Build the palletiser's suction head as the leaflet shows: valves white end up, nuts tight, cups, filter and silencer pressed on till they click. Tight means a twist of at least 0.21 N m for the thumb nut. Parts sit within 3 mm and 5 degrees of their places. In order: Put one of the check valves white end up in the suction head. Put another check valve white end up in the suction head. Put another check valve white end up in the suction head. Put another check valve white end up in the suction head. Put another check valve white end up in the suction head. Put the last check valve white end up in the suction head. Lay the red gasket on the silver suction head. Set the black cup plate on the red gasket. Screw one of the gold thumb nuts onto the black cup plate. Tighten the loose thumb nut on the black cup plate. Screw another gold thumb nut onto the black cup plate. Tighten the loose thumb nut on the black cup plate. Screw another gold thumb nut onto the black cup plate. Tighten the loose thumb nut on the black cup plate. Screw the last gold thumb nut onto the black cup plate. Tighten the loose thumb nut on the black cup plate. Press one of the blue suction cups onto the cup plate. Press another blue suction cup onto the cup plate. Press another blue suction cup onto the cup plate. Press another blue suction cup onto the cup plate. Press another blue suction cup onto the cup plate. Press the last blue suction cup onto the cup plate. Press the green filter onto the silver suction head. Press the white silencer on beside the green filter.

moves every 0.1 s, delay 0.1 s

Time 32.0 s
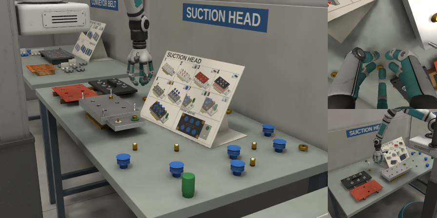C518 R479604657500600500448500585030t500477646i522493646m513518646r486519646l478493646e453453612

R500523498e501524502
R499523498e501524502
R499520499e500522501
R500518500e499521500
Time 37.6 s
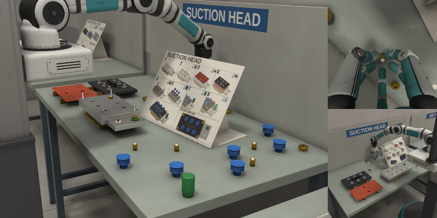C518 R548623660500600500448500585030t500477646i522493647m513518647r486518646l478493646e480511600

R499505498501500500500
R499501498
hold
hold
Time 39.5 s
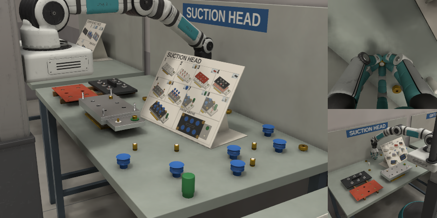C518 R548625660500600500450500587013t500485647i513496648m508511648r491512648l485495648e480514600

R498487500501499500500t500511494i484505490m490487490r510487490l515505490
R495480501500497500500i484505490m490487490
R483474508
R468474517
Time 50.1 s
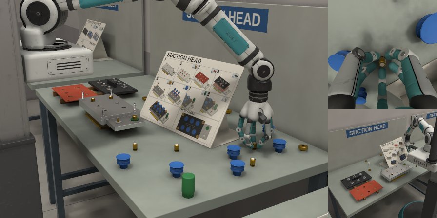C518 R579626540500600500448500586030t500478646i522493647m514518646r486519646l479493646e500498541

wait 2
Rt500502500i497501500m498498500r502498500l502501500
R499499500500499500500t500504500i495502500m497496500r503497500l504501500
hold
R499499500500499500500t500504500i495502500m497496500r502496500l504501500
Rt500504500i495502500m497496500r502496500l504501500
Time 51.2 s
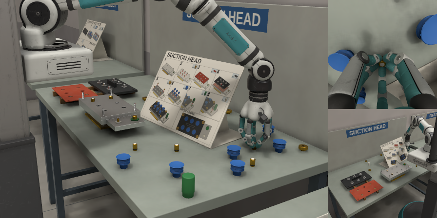C518 R579626540500600500446500584014t500485646i514496647m509512647r491512647l485495647e500498541

R499494500t500504497i492502495m495493495r504495496l507502496
R498487499500501499500t500508495i487504492m492489492r508490492l512504492
R495479497500503500500t500510494i484505490m491487490r509488490l515505490
R485468491t500510495m491488491
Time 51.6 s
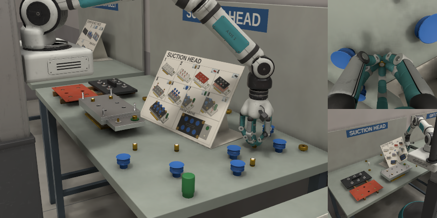C518 R579623540500600500446500584012t500486646i512496647m508511646r491511646l486495646e499496541

R472461484r508489492
R460460482l514504492
R451465485
R446473496
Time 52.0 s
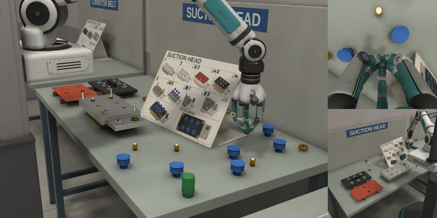C518 R568608535500600500448500585011t500487646i512496647m508510646r492511646l487496646e491477538

R444479508
R445486523
R448492534
R452496540
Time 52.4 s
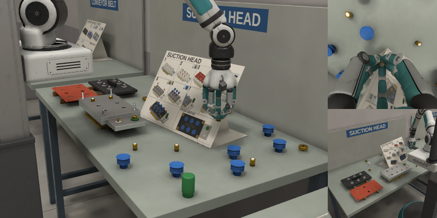C518 R544598538500600500448500585011t500487646i512496647m507510646r492511646l487495646e478458540

R455498543
R457500545500500500500
R457501545
R456500544
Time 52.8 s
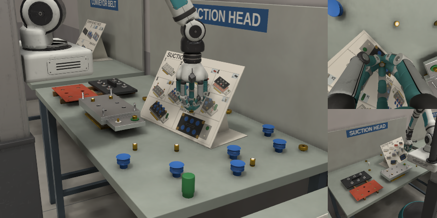C518 R525598557501600499448501585011t500486646i512496647m507510646r492511646l487495646e468450549

R455499543
R454498541
R453497540
R453497540
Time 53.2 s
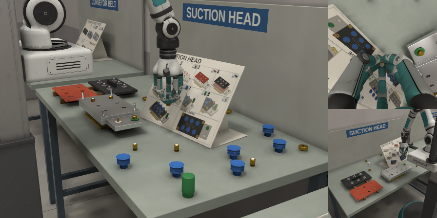C518 R505597577501600499448501585011t500486646i512496647m507510646r492511646l487495646e459445559

R453497540
R453497540
R453497540
R454498541
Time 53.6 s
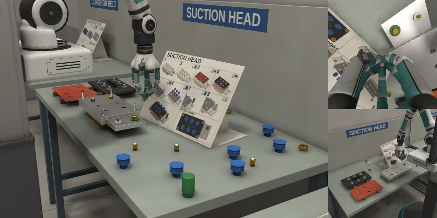C518 R484596595501600499448501585011t500486646i512496647m507510646r492511646l487495646e448442568

R455499541
R457501539
R461504536
R471508527
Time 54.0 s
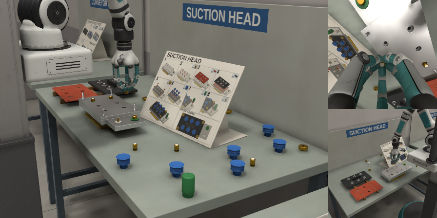C518 R462597616501600499448501585011t500486646i512496647m507510646r492511646l487495646e437443580

R482510517i485506490m492488492r507489493
R492506508
hold
hold
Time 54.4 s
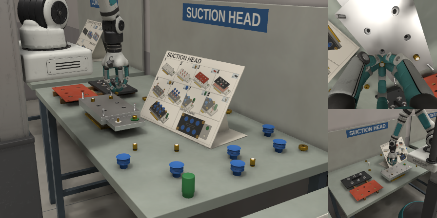C518 R456600622501600499448501585011t500487646i512496646m507510646r491511646l487495646e436445584

hold
hold
hold
R501500498
hold
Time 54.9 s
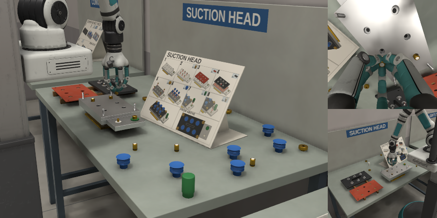C518 R456600623500600500448500585011t500487646i512496646m507510646r491511646l487495646e436445584

hold
hold
R499507498l515503491
R499516498
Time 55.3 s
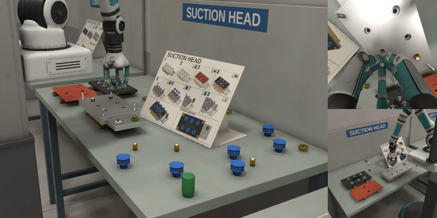C518 R456601622500600500448500585011t500487646i512496646m507511646r491511646l487495646e436445584

R500519499
R500517499
R500512498
R499508498
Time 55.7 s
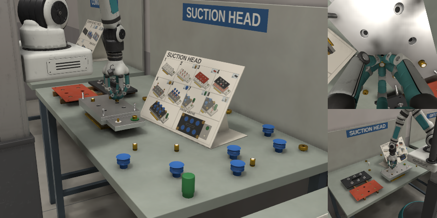C518 R456609622500600499448501585011t500487646i512496646m507510646r491511646l487495646e439450590

R499506499
R500506499
R500503499
hold
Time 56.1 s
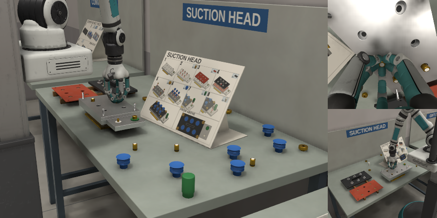C518 R456612622500600500448500585011t500487646i512496646m507511646r491511646l487495646e441452593

hold
hold
Rt500505498i492502496m496494497r504495497l508502496
R500498499t500501500i499500500m500499500r500499500l501500500
Rt500499500i501500500m500501500r499500500l499500500
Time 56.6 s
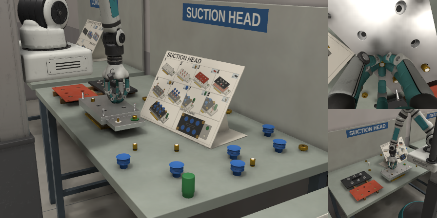C518 R456612622500600500448500585012t500486646i512496647m508511647r491511646l486495646e441453593

Rm500500499r500500499
Rt500499499i501500499m500500499r500501499l500500499
Rt500499499m501501499r500501499l499500499
Rt500495500i505498500m503504500r497504500l495498500
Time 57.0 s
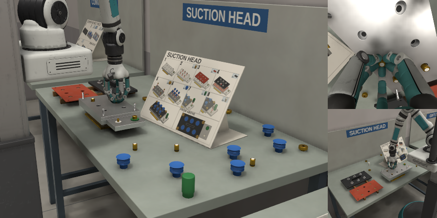C518 R456612622500600500448500585015t500484646i514496647m508512646r490513646l485495646e441452593

Rt500494500i507498500m505507500r496505500l493498500
Rt500495501i506498500m504505501r497504501l495499501
R500497498t500499501i503499500m502502501r499502501l499500501
R500488498t500498500i502499500m501501500r499502500l499500500
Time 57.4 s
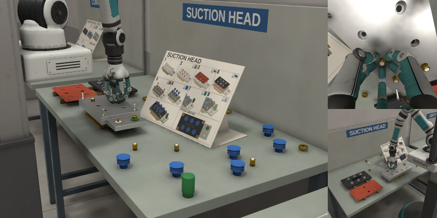C518 R456611622500600500448500585027t500479646i520494646m513518647r487517646l479493647e441452593

R503478496r500501500
R514474485
R526476472t500499500
R537483462r500501500
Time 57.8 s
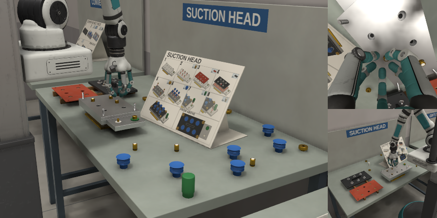C518 R460602618500600500448500585029t500477646i521493646m513518646r487518646l479493646e439447586

R544491456
R547497453
R547501452
R546503452
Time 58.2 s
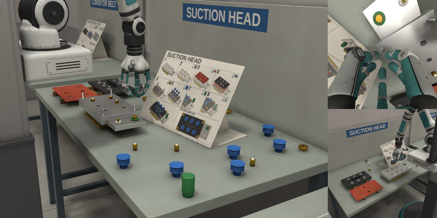C518 R482599596499600501448499585030t500477646i521493646m513518646r487519646l479493646e450443570

R546504453
R547506453
R547507452
R547507452
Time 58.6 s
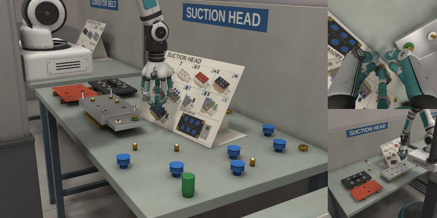C518 R500601578499600501448499585030t500477646i521493646m513518646r487519646l479493646e459446562

R547507453
R547508453
R547508453
R547507453
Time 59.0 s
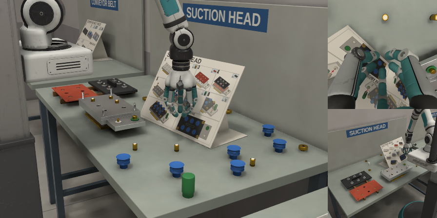C518 R520605557500600501448499585030t500477646i521493646m513518646r487519646l479493646e470452551

R547507454
R547508455
R548509455
R548509456
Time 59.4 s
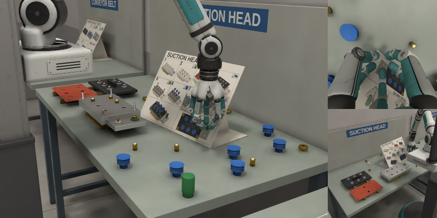C518 R541608536499600500448499585030t500477646i521493646m513518646r487519646l479493646e480461540

R548508457
R546508458
R543508462
R533506471
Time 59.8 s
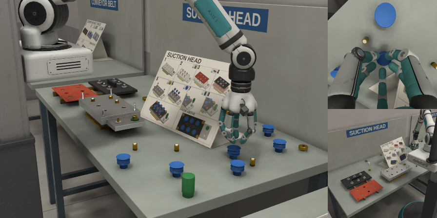C518 R564613515499600500448499585030t500477646i521493646m513518646r487519646l479493646e492480528

R522503480
R510501490
hold
R499498501
